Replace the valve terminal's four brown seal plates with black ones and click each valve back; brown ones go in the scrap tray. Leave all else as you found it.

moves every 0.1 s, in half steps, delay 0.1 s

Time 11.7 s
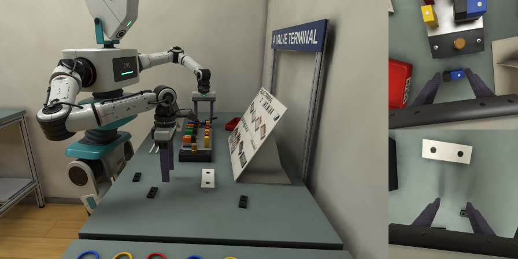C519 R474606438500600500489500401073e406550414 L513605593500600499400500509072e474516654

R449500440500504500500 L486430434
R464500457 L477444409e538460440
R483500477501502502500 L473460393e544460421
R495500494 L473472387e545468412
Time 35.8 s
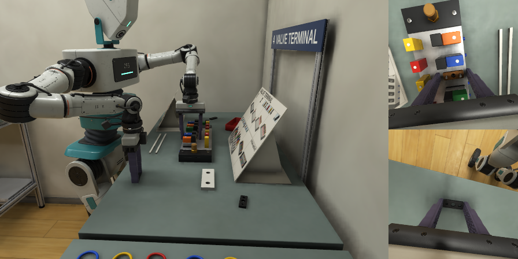C519 R446614452500600500499500600056e386536408 L495605526500600500400500508067e494513597

hold
hold
hold
R502476504 L500486500
R509454514 L500470500
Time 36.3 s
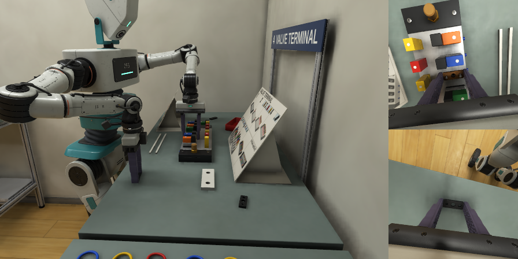C519 R446614452500600500499500600056e386536408 L495605526500600500400500508056e494513597

R527448543 L502454504
R548450572e598508511 L507442506
R560454589 L523436520
R566460597 L541440536500494500500e491468537
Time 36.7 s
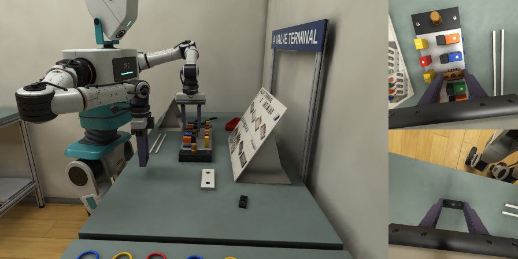C519 R454602464500600500499500600056e398536409 L496594527501600500400501509056e493508599

R569464602 L556458548499474498500
R566466601502496499500 L567480557499452498500
R560470593502476499500 L570498558499438498500
R555472582502454499500 L567508557498430496500
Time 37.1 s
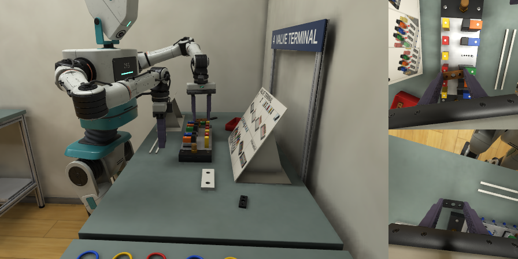C519 R468594486499600500495500600056e427538421 L510586539501600499402501482056e492503609

R547476571501436497500 L564512556500426496500
R540480561501426497500 L564514556498426496500
R537482555500422500500e545482547 L564516556498426496500
R537484555500422500500e541482549 L568518559498432496500
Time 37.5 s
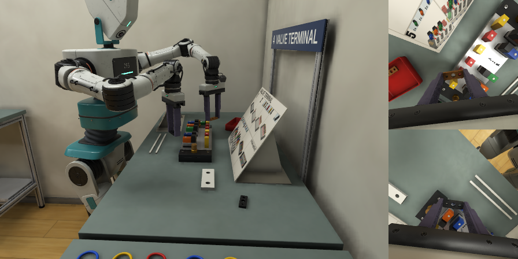C519 R478589501500600500447500585056e443535434 L524589551504600499427502432056e491505617

R538484557501422497500e539486554 L577520565498454496500
R539488559501422497500e538484557 L585522572498478496500
R540496561502422499500 L590522577499492494500e499522516
R541506563500426500500 L590522577
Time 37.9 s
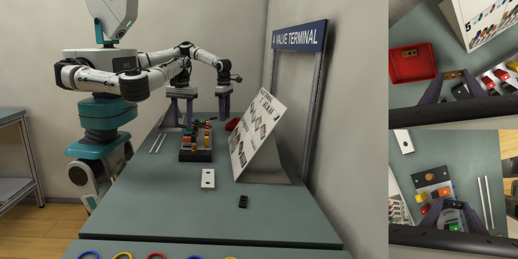C519 R487586514500600500408500540056e452531446 L542594566505600499450502413056e491509622

R538528557501450497500 L589522575500500496500
R534550548501476497500 L589530575500500496500
R521554530 L583540567501500493500
R508548512 L569548556
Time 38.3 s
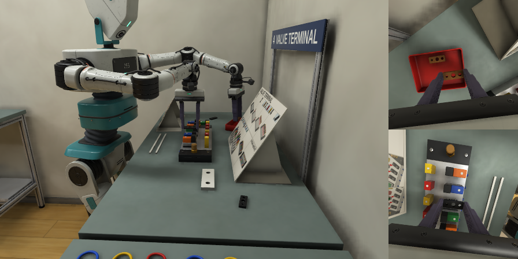C519 R495593526499600500400499508056e458533460 L561600583508600499451503413056e492516622

R501528502501500497500 L543550535
L519546513501502497500
R500500500500500500500 L508532503
L502516499499502498517
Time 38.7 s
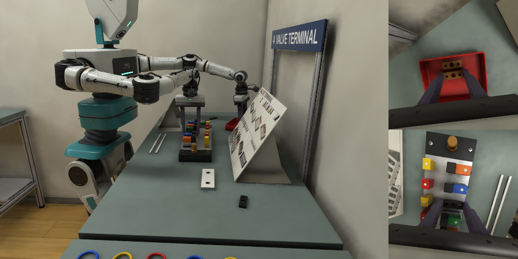C519 R495598527500600500400500508056e458536461 L569610590510600499451504413056e494525616

L499508498
hold
hold
hold
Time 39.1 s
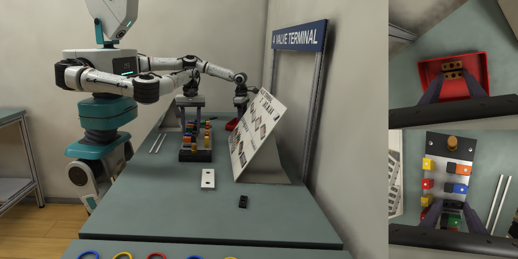C519 R495598527500600500400500508056e458536461 L569612590510599499451504413061e494527616

hold
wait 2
R500506500
R502512499
R502516499
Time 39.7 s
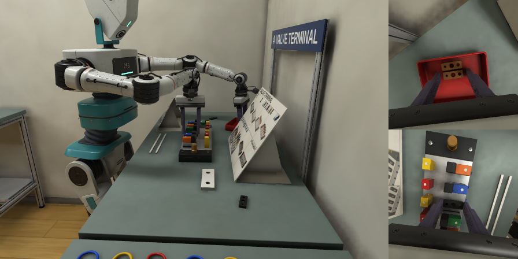C519 R495599527500600500400500508056e458537461 L569612590510599499451504413073e494527616

R500518500
R498522501
R499522498
R500518500
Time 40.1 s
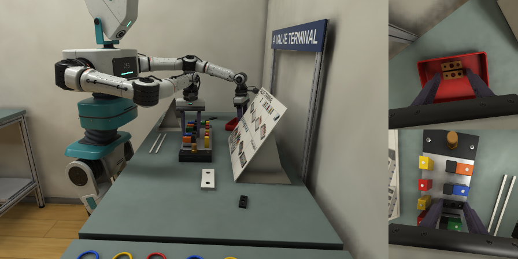C519 R495604527500600500400500508056e458539461 L569612590510599499451504413073e494527616

R500512500
R500506500
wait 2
R500500500500500500517
hold
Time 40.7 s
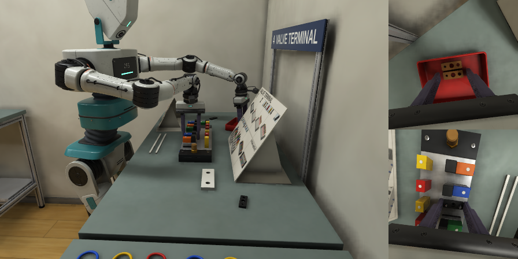C519 R495606526500600500400500508056e458540461 L569612590510599499451504413073e494527616

hold
hold
hold
hold
R500486500 L496488500
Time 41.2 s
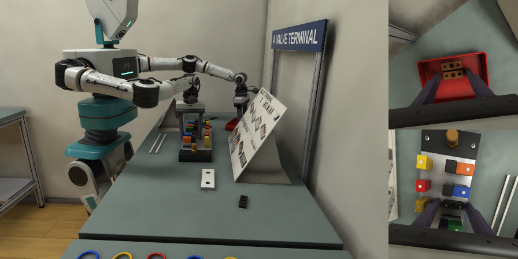C519 R495606526500600500400500508073e458540461 L569612590510599499451504413073e494527616

R500458500 L485464501
R498436492 L461452503501508502500
R499426479 L427456506503526505500
R496436460 L403466506505546506500
